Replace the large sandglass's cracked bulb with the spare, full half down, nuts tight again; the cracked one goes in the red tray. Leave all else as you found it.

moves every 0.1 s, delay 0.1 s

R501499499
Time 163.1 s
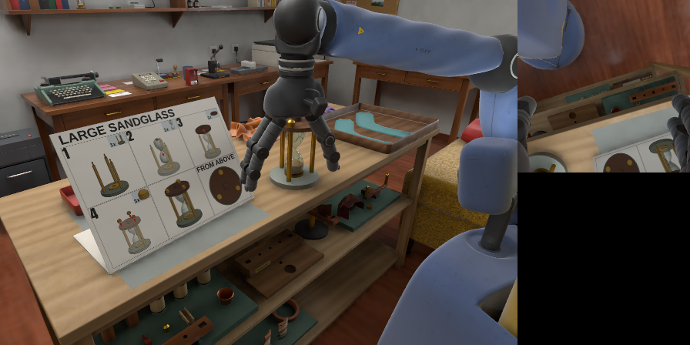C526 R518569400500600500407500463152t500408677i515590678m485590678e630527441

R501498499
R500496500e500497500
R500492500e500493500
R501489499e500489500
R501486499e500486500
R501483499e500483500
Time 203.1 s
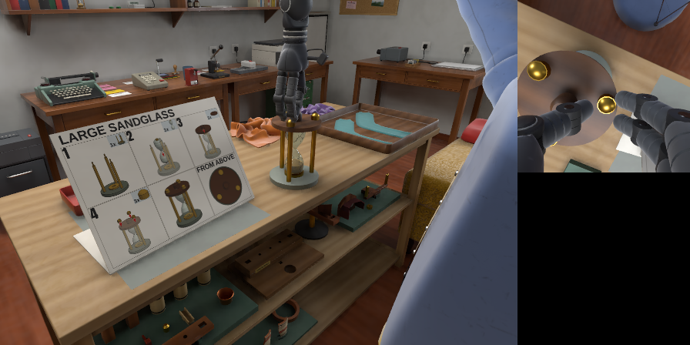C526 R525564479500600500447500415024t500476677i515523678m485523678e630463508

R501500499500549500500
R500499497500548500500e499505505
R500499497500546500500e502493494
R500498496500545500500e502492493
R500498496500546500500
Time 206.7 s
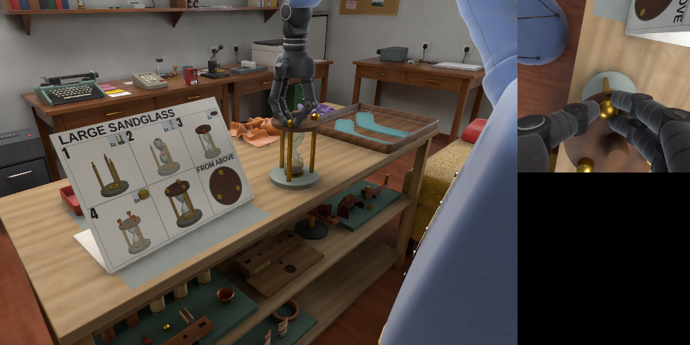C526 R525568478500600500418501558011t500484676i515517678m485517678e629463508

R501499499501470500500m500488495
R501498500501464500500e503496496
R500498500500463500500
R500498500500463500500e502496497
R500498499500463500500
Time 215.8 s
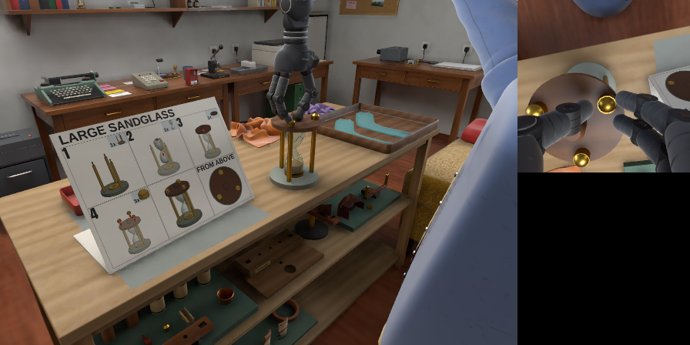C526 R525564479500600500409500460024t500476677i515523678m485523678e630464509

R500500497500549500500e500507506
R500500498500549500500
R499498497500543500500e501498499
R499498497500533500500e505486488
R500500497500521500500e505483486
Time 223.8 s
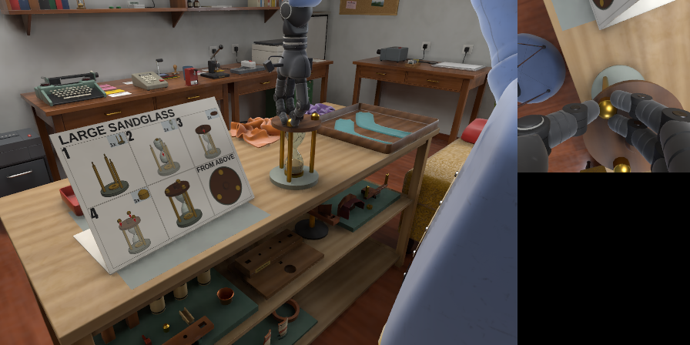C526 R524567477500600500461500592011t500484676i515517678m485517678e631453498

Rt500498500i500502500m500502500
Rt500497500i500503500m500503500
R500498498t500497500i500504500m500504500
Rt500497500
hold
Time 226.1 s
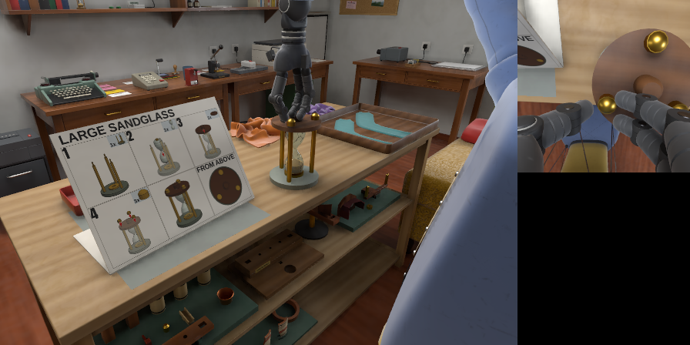C526 R523564478500600499580501560024t500476676i515522678m485522678e630458504

R499498500500549500500
R500499500500549499500e498508507
R501499500500549499500
R501499500501549499500e499508506
R501499501501549500500
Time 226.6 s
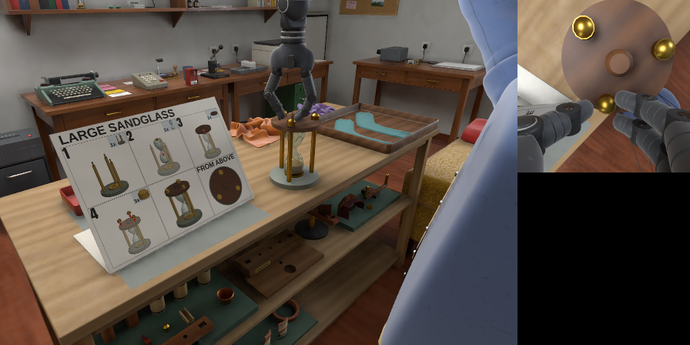C526 R523564479500600499597500474024t500476676i515522678m485522678e629461507

R501498500500549500500e501507507
R502498500500549500500
R502499499500549500500e500507507
R501500499500547500500
R501498499500546500500e503496496
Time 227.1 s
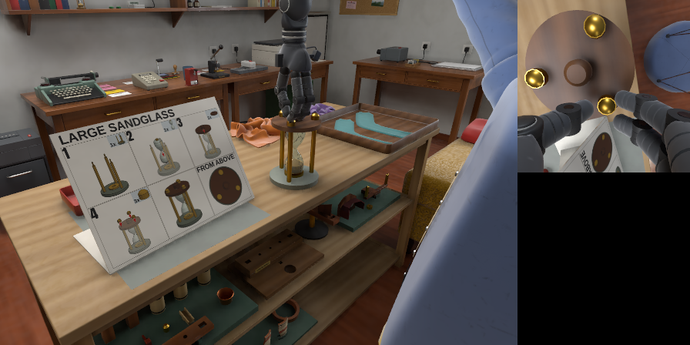C526 R524564479500600500538500408024t500476676i515522678m485522678e629465510

R501499499500546500500e504492492
R501497497500547500500
R502499498500548500500e501506505
R502500499500549500500
R501499498500548500500e500507506
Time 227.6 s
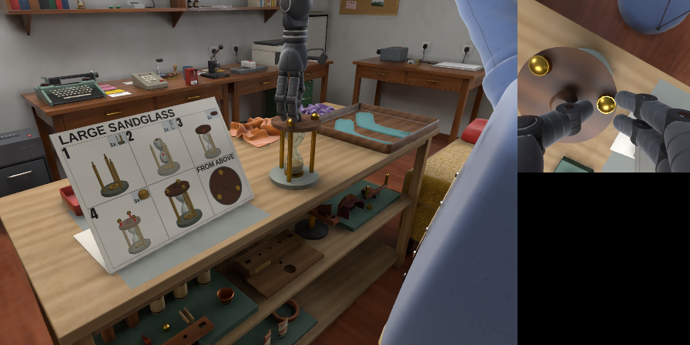C526 R525564479500600500453500412024t500476676i515522678m485522678e630464509

R501498497500546500500e502496497
R501498496500546500500e503492493
R500498496500547500500
R500499498500548500500e500506505
R500500498500548500500
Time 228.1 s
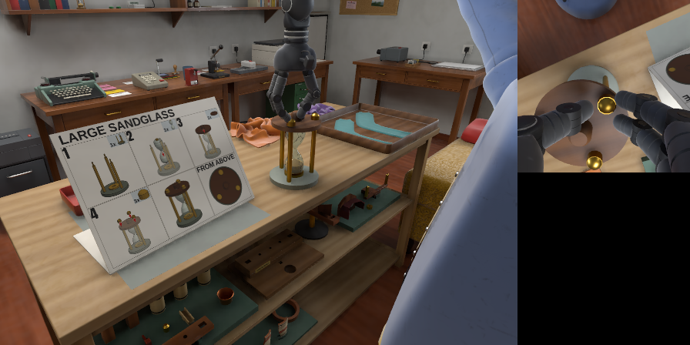C526 R525564478500600501402500480024t500476676i515522678m485522678e630464509

R500499497500547500500e499506505
R500499497500541500500e502498498
R500498497500531500500e505486488
R499500497500519500500e505484487
R499503498e503490491
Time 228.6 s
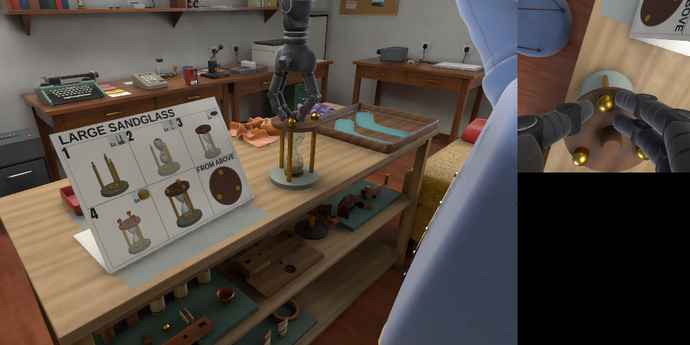C526 R525564478501600500416500554024t500476676i515522678m485522678e630462507

R500506499
R501506500
R500504499
R500503498
hold
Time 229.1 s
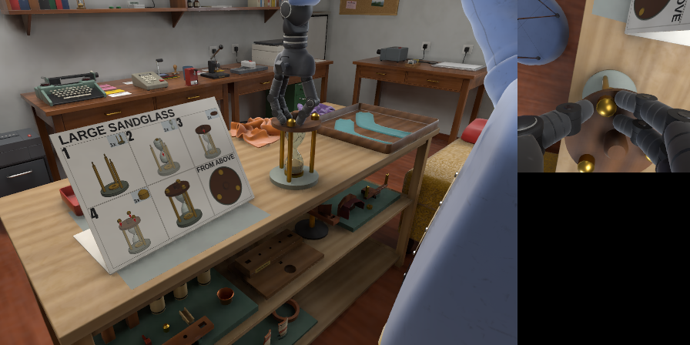C526 R525567478501600500420501560024t500476676i515522678m485522678e630460506

R500500498
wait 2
Rt500501500i500498500m500498500
Rt500505500i500495500m500495500
Ri500495500m500495500
Rt500505500i500495500m500495500
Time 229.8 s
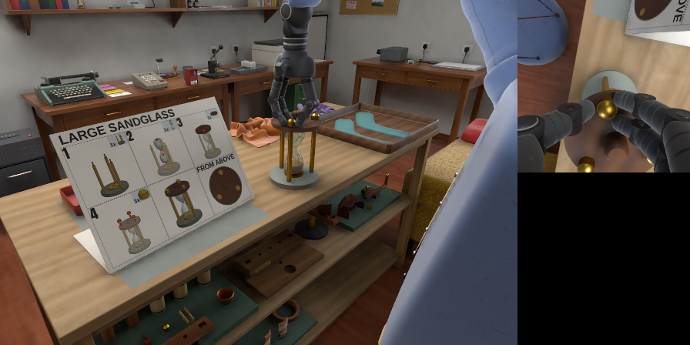C526 R525568478501600500420500560019t500479676i515520678m485520678e630460506

Rt500501500i500498500m500499500
Rt500506498i500495498m500495498
Rt500511495i500490496m500491496
Rt500514494i500488495m500488495
Rt500510496i500491497m500492497
Rt500509497
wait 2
R500499498500493500500e502498499
R500499499500484500500
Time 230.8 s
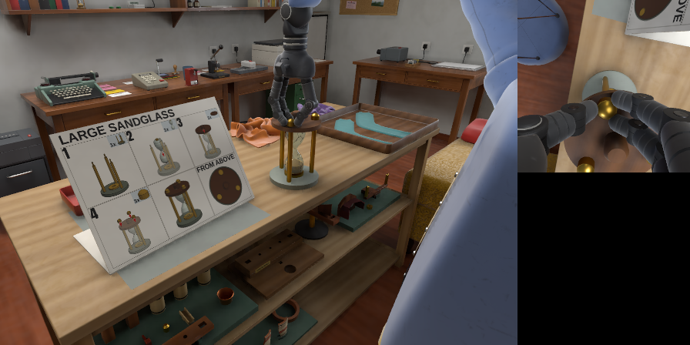C526 R525568478500600500419501559014t500482676i515518678m485517678e630460506

R500498499500474500500
R500498500500467500500e503497497
R501499500500464500500t500510496
R501499499501464500500t500511495i500491496m500492497e503495496
R500499500500464500500t500512495i500489496m500491497
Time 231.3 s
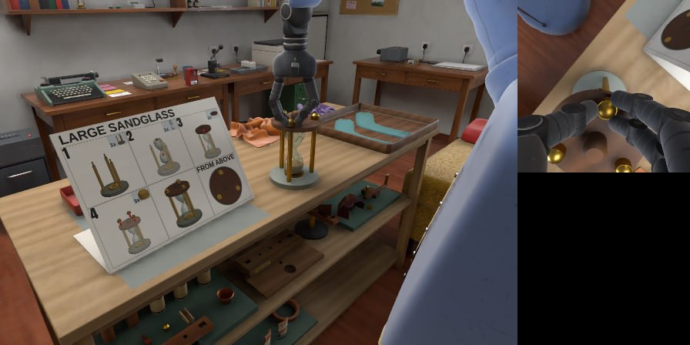C526 R525568478501600500400501508012t500482676i515517678m485517677e630458504

R500498500500463500500t500513495m500490497e502495496
R500498500500463500500
R500498499500463500500e502495496
R499498499500463500500
R499498499501463500500e501495495
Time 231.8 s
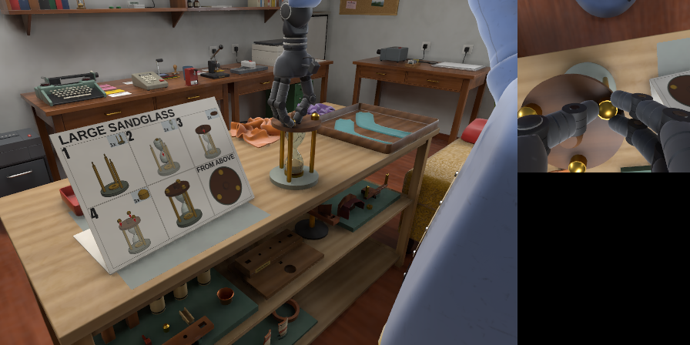C526 R525568479500600500418500443012t500483676i515517678m485517678e631455501

R499498499500464501500e501503503
R499498499500464500500e500509510
R499498500500463500500
R499498499500463500500
R499498499501464500500e500496496
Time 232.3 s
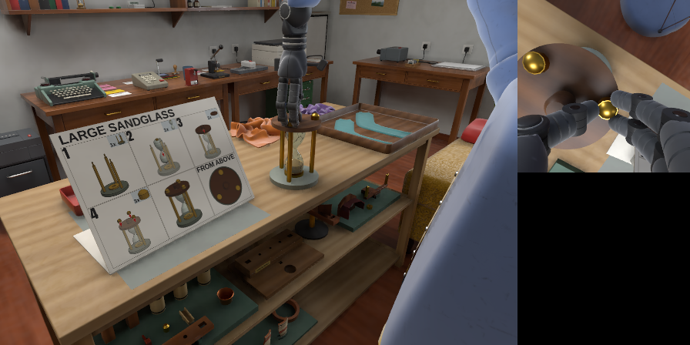C526 R524568479500600500473500404011t500483676i515517678m485517678e631456502

R499499499501464500500
R499498498500463500500
R499498498500463500500e499507507
R499499498500463500500
R499499498500463500500
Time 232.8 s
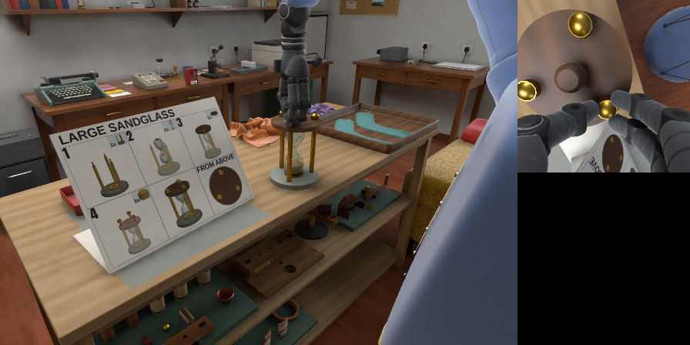C526 R524568479500600500540500408011t500483676i515517678m485517678e630455501

R499498498500464500500
R500498498500464500500e501495495
R500498498500463500500
R499498498501463500500e499503503
R500499498501463500500e499509509
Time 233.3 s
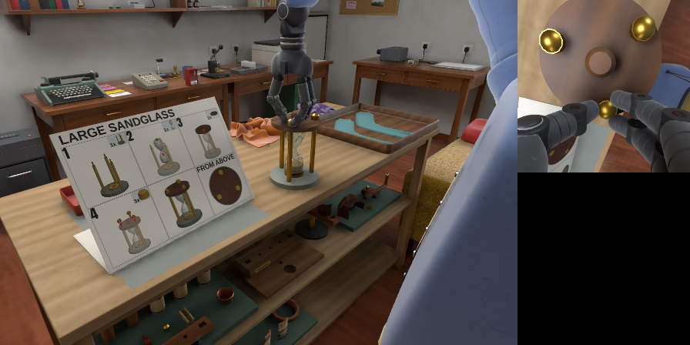C526 R523568479500600500589500454011t500483676i515517678m485517678e630453499

R500499497500463500500
R500498498500464500500
R500498498500464500500e501495496
R500498498500463500500
R500498498500463500500
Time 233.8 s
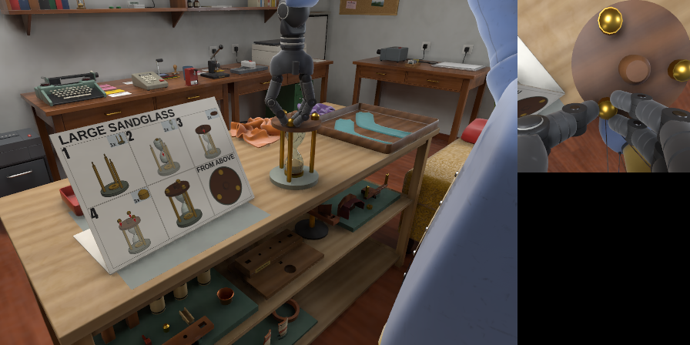C526 R523568478500600500598500520011t500483676i515517678m485517678e629454500

R500498498500463500500e501507507
R501497498500464500500
R501498498500463500500
R500498498500463500500
R501497498500463500500
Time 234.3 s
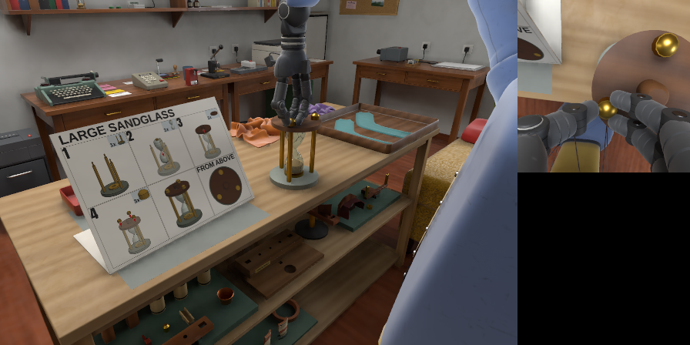C526 R523567478500600500563500578011t500483676i515517678m485516678e629454500

R501497498500463501500
R501497498500463501500e502507507
R501496499500464500500
R501497499500464500500t500512495m500489496
R501497498501464500500
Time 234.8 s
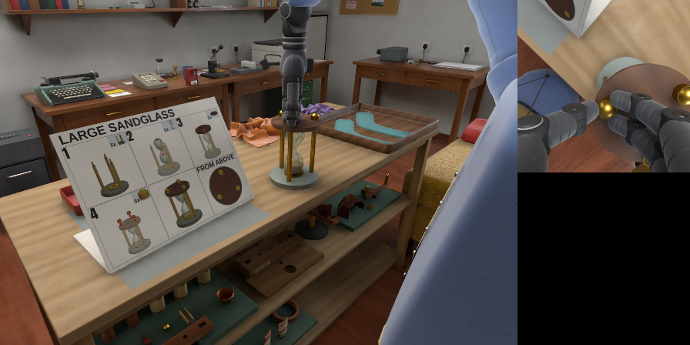C526 R524567478500600499500501600011t500483676i515517678m485516678e630455500

R501496498501471500500
R501496499500479500500
R500496499500489500500
hold
R500497498
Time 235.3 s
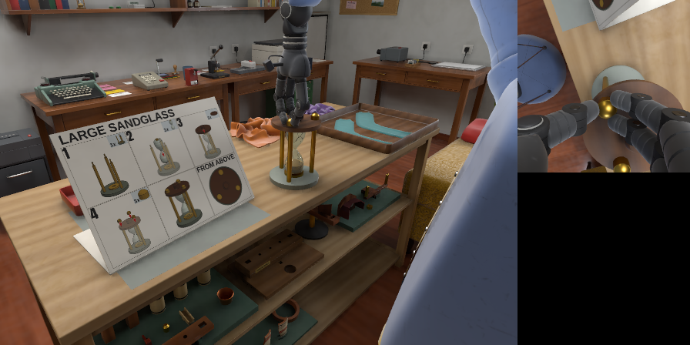C526 R524567477500600499461501592011t500483676i515517678m485516678e631453499

hold
Rt500509496i500492497m500492497
Rt500503499i500497499m500497499
Rt500499500i500501500m500501500
Rt500498500i500502500m500502500
Rt500497500i500503500m500503500
Rt500496500i500504500m500504500
hold
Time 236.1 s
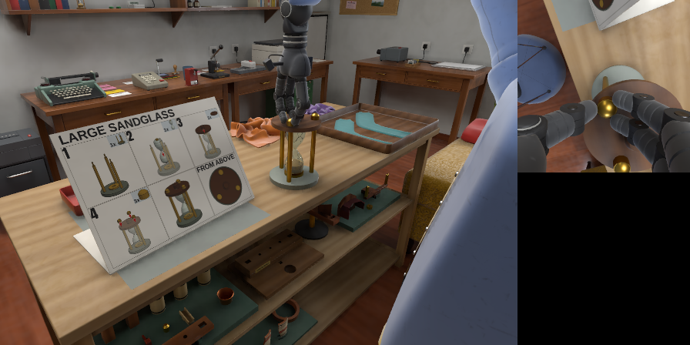C526 R524567477500600500461500592017t500480676i515520678m485519679e631453499

Rm500503500
Rt500498500
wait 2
R500498499
hold
R500495499
R499493498500501500500
